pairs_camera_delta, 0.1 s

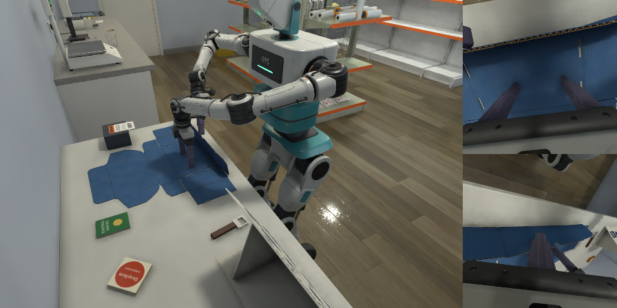R -138 -101 1306, 9 100 -3, 51 -8 -86, 0. L -193 19 1232, 1 82 58, 45 51 -73, 100. Base. Camera 1522, -1 -81 -58

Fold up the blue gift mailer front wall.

R: position x=+10 y=-4 z=+4 rotation rx=+0.1 ry=+0.0 rz=-0.2 | L: position x=+3 y=+6 z=+6 rotation rx=+0.2 ry=+0.5 rz=-0.1 grip=+1 | base forward=+0 left=+0 turn_left=+0.0
